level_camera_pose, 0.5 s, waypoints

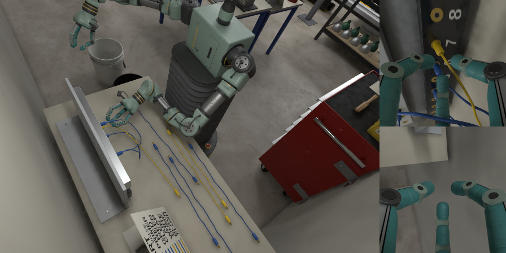R -366 726 840, -33 77 -54, -93 -37 4, 26, tips 0 -21 147, 18 11 147, -18 11 146. L -188 929 589, -66 35 -66, -14 81 57, 25, tips 0 21 147, 18 -10 147, -18 -10 147. Base. Camera 1018, 17 83 54, 98 -20 0
R409681460467577446407463504026t500500500i500500500m500500500 L453732397434535434486581557025t500500500i500500500m500500500 B500500500

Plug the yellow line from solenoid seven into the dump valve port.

R409682460467577446407463504027m499500500 L476726420423557470530573561026i501500500
